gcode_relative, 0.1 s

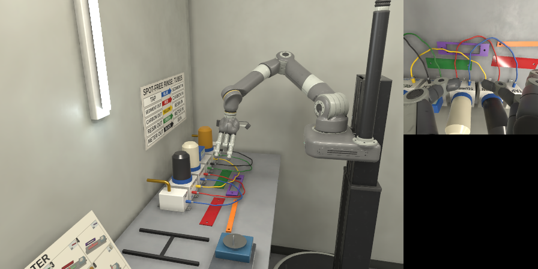R 529 25 1017, 8 -1 -100, 0 100 -1, 42, tips 0 -33 160, 30 123 158, 0 32 163, -30 125 157. Base. Camera 229 1478 1570, 27 -91 -30, -96 -28 -3

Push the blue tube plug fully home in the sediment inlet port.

G91 G1 X-7.6 Y0.1 Z3.7 A0.0 B0.0 C0.0 S84.7
M100 (thumb) 0.0 -8.7 1.0
M100 (middle) 0.0 12.1 1.3
